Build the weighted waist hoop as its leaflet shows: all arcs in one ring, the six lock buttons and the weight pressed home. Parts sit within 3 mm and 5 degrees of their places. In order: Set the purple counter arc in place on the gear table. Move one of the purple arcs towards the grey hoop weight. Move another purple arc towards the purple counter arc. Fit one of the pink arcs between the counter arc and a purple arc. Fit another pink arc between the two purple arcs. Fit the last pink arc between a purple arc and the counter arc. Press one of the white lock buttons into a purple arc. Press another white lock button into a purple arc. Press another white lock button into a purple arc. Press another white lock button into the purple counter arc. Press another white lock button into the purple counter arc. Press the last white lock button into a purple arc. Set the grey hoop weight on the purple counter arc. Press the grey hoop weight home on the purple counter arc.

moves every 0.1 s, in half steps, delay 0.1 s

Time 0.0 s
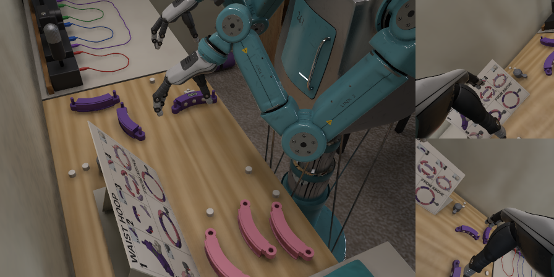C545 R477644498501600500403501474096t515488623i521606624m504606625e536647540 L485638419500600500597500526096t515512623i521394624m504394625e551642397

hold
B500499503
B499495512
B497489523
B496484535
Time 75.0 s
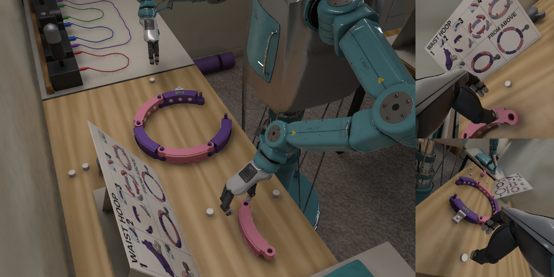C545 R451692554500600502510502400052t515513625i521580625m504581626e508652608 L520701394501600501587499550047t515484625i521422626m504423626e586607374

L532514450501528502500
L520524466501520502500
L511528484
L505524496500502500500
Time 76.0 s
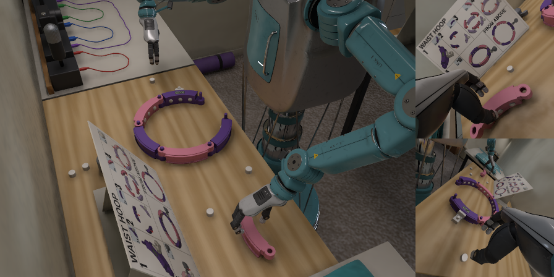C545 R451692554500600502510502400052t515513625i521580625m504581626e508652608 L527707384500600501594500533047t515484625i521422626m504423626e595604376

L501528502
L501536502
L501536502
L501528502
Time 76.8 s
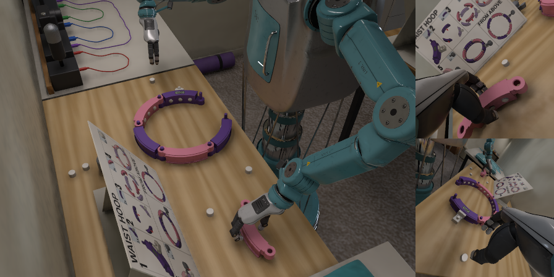C545 R451692554500600502510502400052t515513625i521580625m504581626e508652608 L527716385500600501594500533047t515484625i521422626m504423626e587608374

Lt500493500i500507500m500506500
Lt500488500i500512500m500512500
Lt501489498i500507499m500504499
Lt500498499i500503499m500502499
Lt500495499i500506499m500503499
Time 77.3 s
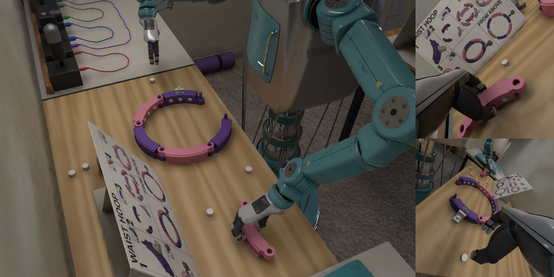C545 R451692554500600502510502400052t515513625i521580625m504581626e508652608 L527716385500600501594500533031t515477625i521431626m504430626e587608374

Lt501483496i499515497m500508498
Lt503468489i499523493m500512496
Lt505460483i499527489m500514495
Lt504463485i499525491m500512496
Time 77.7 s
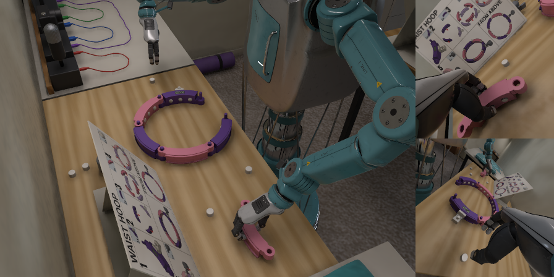C545 R451692554500600502510502400052t515513625i521580625m504581626e508652608 L527716385500600501594500533028t515475624i521433626m504432625e587608374

L500502500t504466487i498523492
Lt503469489i496520493m500510497
Lt503474491i497517494m500509497
Lt502480494i498514496m501507498
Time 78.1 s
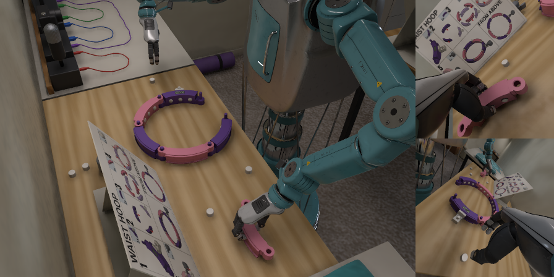C545 R451692554500600502510502400052t515513625i521580625m504581626e508652608 L527716385500600501594500533027t515474624i522433626m504432625e587608374

L502498499500502500500t502486496i500510497m501505498
L501482497500506500500t502488498i500509498m501504499
L499460498500512500500t502488498i500508498m500504499
L497432503500520500500t502483496i499510497m500505498
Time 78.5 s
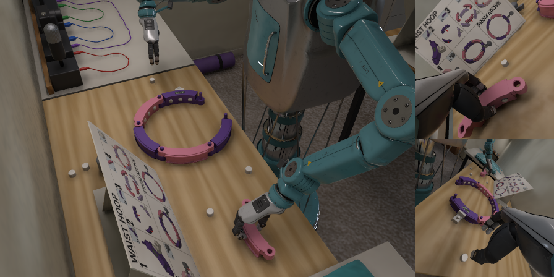C545 R451692554500600502510502400052t515513625i521580625m504581626e508652608 L527715385501600501595499532028t515475624i521433625m504432625e589607374

L494418513500528500500t502481495i499511497
L486434528501534502500t502482495
L480464542501540502500
L475486551500540500500t502481495i500512497
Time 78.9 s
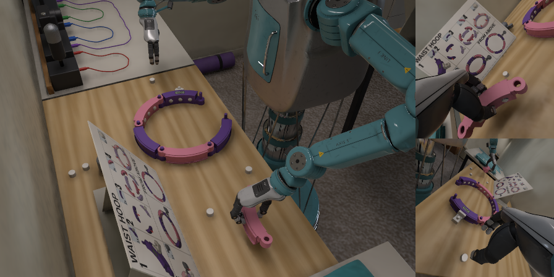C545 R451692554500600502510502400052t515513625i521580625m504581626e508652608 L526700388500600501599500513028t515476625i521433625m504433625e600601377

L472496556500540500500
L473500557500540500500
L472500556500540500500
L472498556500540500500
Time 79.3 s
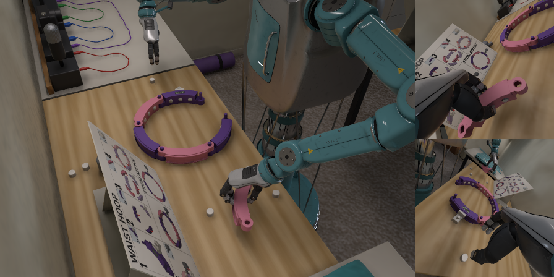C545 R451692554500600502510502400052t515513625i521580625m504581626e508652608 L520698399500600501599500484028t515475625i522433626m504432625e594602375

L473498557500540500500
L471500560500540500500
L469500561500540500500
L469500559500540500500
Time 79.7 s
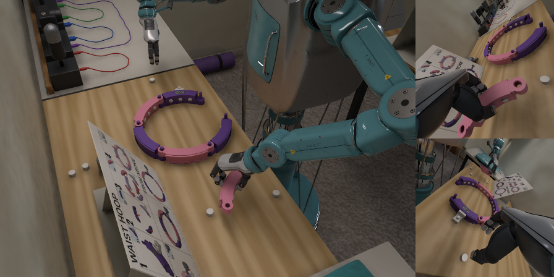C545 R451692554500600502510502400052t515513625i521580625m504581626e508652608 L514698411501600500590500456028t515475625i522433626m504432625e587607374

L471500558500540500500
L473500559500538500500
L473500559500538500500
L473500557500540500500
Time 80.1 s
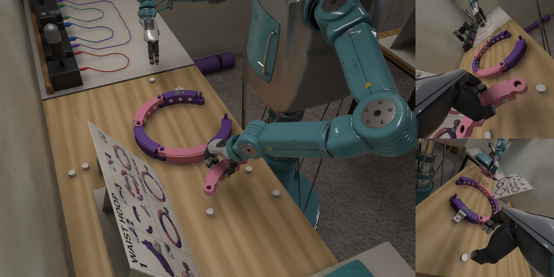C545 R451692554500600502510502400052t515513625i521580625m504581626e508652608 L508698424501600500574500432028t515475625i522433626m504432625e576613373

L473498559500540500500
L474498563500540500500t502482496i499511497
L475500565500538500500
L480498566500538500500
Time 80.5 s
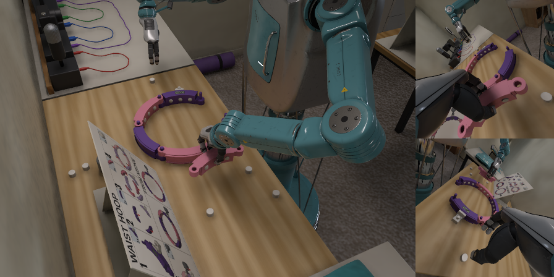C545 R451692554500600502510502400052t515513625i521580625m504581626e508652608 L504698435501600500554499416028t515475625i522433626m504432625e563618375

L482496567500538500500
L483494571501540502500t501484496i499510497e427514528
L484496573501540502500t501485496m500504499
L487498576500538500500t501486496i499509497
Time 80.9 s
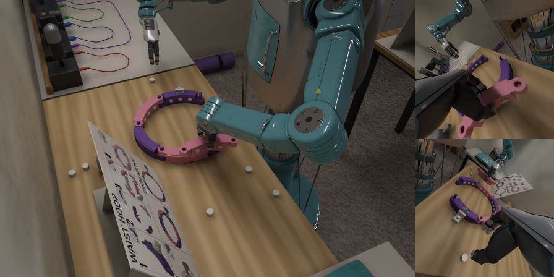C545 R451692554500600502510502400052t515513625i521580625m504581626e508652608 L499698449501600500528499404028t515475625i522433626m504432625e549623380

L490500577500538500500i499509498
L490500577500540500500t502485496
L490500577500540500500t502481495i499512497m500506498
L490500577500538500500t502479494i500514496m500507498
